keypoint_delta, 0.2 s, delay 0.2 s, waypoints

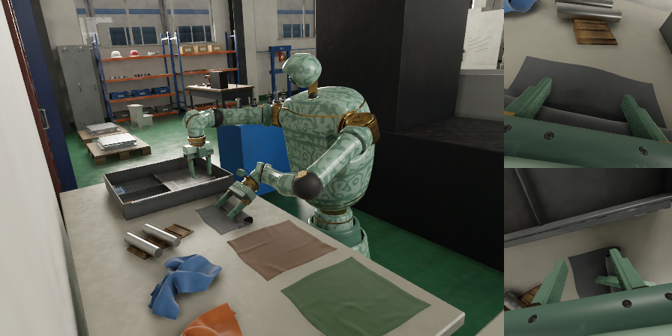R -235 439 1260, 0 100 0, 85 0 52, 60. L -140 543 1121, -74 50 -46, -52 1 85, 99. Base. Camera 570, -2 32 95, 100 7 0

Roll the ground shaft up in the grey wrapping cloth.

R500500499 L490505493498502506503505499 B500500500
